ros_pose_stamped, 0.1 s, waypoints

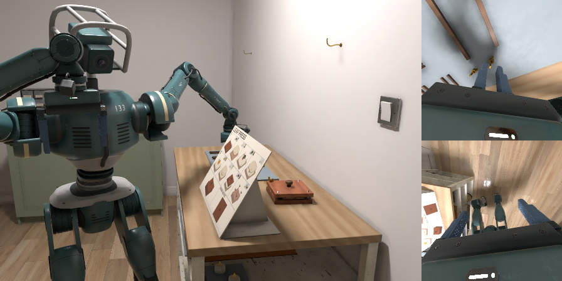R 397 -125 334, 0 0 -100, 0 -100 0, 110. L -116 664 66, 1 0 -100, 48 -88 0, 20. Base. Camera 1178 -250 516, -83 51 -23, 53 85 0
right_pose: {position: {x: 0.3972, y: -0.1252, z: 0.3340}, orientation: {x: -1.000, y: 0.000, z: 0.000, w: 0.000}}
right_gripper: {position: 0.1100}
left_pose: {position: {x: -0.1163, y: 0.6637, z: 0.0658}, orientation: {x: 0.969, y: 0.247, z: 0.002, w: 0.002}}
left_gripper: {position: 0.0196}
base: {forward: 0.0000, left: 0.0000, turn_left: 0.000}

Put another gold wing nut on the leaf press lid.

right_pose: {position: {x: 0.3974, y: -0.1254, z: 0.3338}, orientation: {x: -1.000, y: 0.000, z: 0.000, w: 0.000}}
left_pose: {position: {x: -0.1172, y: 0.6642, z: 0.0602}, orientation: {x: 0.970, y: 0.245, z: 0.001, w: 0.001}}
base: {forward: -0.0004, left: 0.0003, turn_left: 0.000}
